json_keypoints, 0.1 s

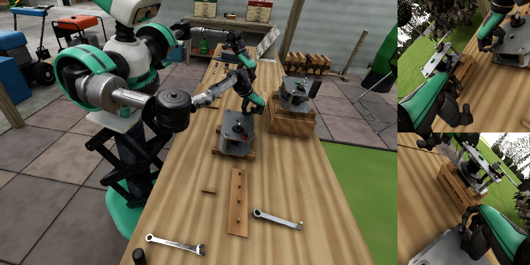R 523 162 961, 0 -1 -100, 82 57 0, 2, tips 10 34 107, 24 59 107, 6 44 76, -10 41 68, -21 40 61. L 445 375 1023, 0 0 -100, -94 34 0, 21, tips 17 -22 107, 17 -72 108, 6 -44 74, -10 -40 66, -22 -39 59. Base. Camera 547 -632 1447, -24 74 -62, 93 35 5
{"right": {"points": [522.8, 163.1, 1080.5, 513.7, 156.2, 960.6, 531.9, 168.8, 960.5], "thumb": [10.4, 34.3, 106.7], "index": [23.8, 58.7, 107.4], "middle": [6.3, 44.3, 75.7], "ring": [-9.9, 41.3, 67.7], "little": [-21.4, 40.3, 61.1]}, "left": {"points": [444.8, 374.7, 1143.3, 425.9, 381.9, 1023.3, 464.5, 367.7, 1023.4], "thumb": [17.2, -21.9, 106.9], "index": [16.7, -72.2, 107.7], "middle": [6.5, -43.7, 73.8], "ring": [-10.1, -39.7, 65.8], "little": [-21.6, -39.4, 59.4]}, "base": [0.0, 0.0, 0.000]}

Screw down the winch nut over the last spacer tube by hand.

{"right": {"points": [521.9, 164.5, 1080.1, 513.7, 158.3, 960.2, 530.1, 169.7, 960.1], "thumb": [18.4, 36.3, 104.7], "index": [19.9, 56.0, 105.4], "middle": [6.3, 44.3, 74.9], "ring": [-9.9, 41.3, 66.9], "little": [-21.3, 40.3, 61.2]}, "left": {"points": [444.8, 375.1, 1143.2, 426.1, 382.1, 1023.2, 464.3, 368.1, 1023.3], "thumb": [17.1, -21.8, 106.8], "index": [16.3, -71.5, 107.7], "middle": [6.5, -43.6, 73.7], "ring": [-10.1, -39.6, 66.2], "little": [-21.4, -39.4, 58.6]}, "base": [0.2, -0.1, 0.000]}
